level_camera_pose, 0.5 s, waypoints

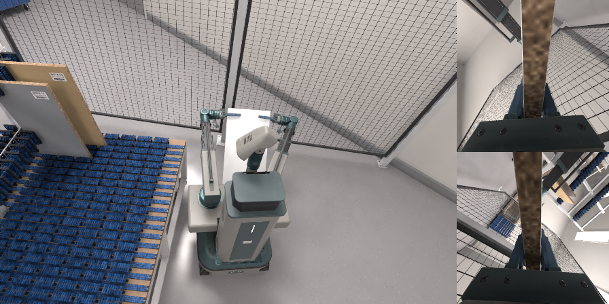R 374 1456 1454, -100 -4 6, 0 -81 -58, 21. L 226 1456 1456, 100 -4 3, 2 81 59, 21. Camera 2076, 8 79 61, 99 -10 0
R593864613400496506500419442021 L557864614600496503502581559021

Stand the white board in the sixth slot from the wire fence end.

R593862613400497506499418443000 L557862614600497503501582557000
